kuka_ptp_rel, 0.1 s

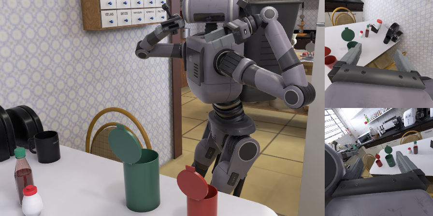R joints 88 26 -38 143 63 -67 -110, 262 22 534, 38 92 -7, 89 -38 -26, 94. L joints 124 121 -33 139 -54 90 33, 184 372 504, 93 -11 -35, -7 -99 12, 94. Torso joints 380. Camera 583 1517 630, -18 -94 -29, -98 19 -3

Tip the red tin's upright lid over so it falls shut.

; hold
